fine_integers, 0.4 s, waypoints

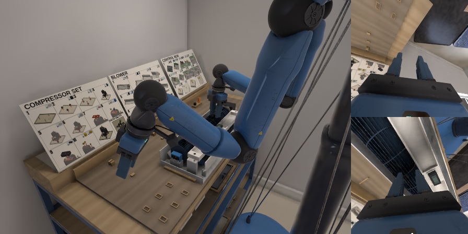R 408 -128 151, 4 3 -100, -93 38 -3, 33. L 372 526 275, 32 18 -93, -36 93 6, 39. Base. Camera -6 827 666, 51 -73 -46, -83 -56 -2
40807,-12831,15098,-17239,25651,33,3290,37213,52590,27476,-4932,27379,1792,3922,0,0,0

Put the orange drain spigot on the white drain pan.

48498,-22009,15252,-11034,28173,-231,3290,37190,52595,27480,-4934,27379,1796,3922,3,-12,-2
